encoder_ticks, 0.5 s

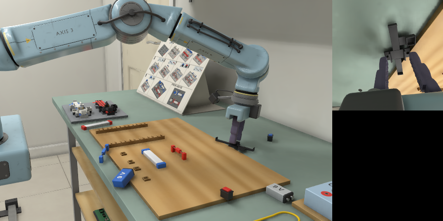R joints 9 70 -20 49 -8 86 5, 697 -200 27, -16 0 -99, -81 -58 13, 36. Torso joints 526. Base. Camera 154 -877 333, 42 87 -27, 90 -44 0
2155,2840,1819,2604,1954,3027,2106,36,526,0,0,2048

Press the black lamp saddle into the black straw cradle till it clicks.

2156,2839,1820,2614,1957,3017,2107,36,526,0,0,2048
